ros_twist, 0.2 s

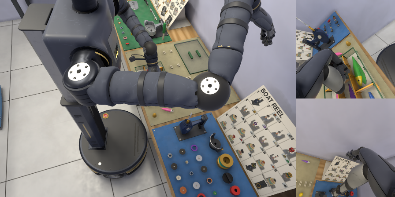R 593 -9 1282, 0 0 -100, 100 0 0, 96, tips 15 -12 123, 21 106 124, 4 106 125, -13 107 122, -28 104 102. L 277 94 827, 0 0 -100, -30 95 0, 0, tips 21 -44 80, 17 -48 124, 6 -44 75, -10 -40 67, -22 -39 60. Base. Camera 229 -564 1764, 2 53 -85, 100 0 3

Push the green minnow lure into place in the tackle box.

right_twist: {linear: {x: 0.000, y: 0.000, z: 0.000}, angular: {x: 0.00, y: 0.00, z: 0.00}}
right_gripper: {position: 0.096}
right_thumb: {thumb_x: 0.000, thumb_y: 0.000, thumb_z: 0.000}
right_index: {index_x: 0.000, index_y: 0.000, index_z: 0.000}
right_middle: {middle_x: 0.000, middle_y: 0.000, middle_z: 0.000}
right_ring: {ring_x: 0.000, ring_y: 0.000, ring_z: 0.000}
right_little: {little_x: 0.000, little_y: 0.000, little_z: 0.000}
left_twist: {linear: {x: -0.007, y: 0.006, z: -0.060}, angular: {x: -0.04, y: 0.02, z: 0.00}}
left_gripper: {position: 0.000}
left_thumb: {thumb_x: 0.000, thumb_y: 0.000, thumb_z: 0.000}
left_index: {index_x: 0.000, index_y: 0.000, index_z: 0.000}
left_middle: {middle_x: 0.000, middle_y: 0.000, middle_z: 0.000}
left_ring: {ring_x: 0.000, ring_y: 0.000, ring_z: 0.000}
left_little: {little_x: 0.000, little_y: 0.000, little_z: 0.000}
cmd_vel: {linear: {x: 0.000, y: 0.000}, angular: {z: 0.00}}
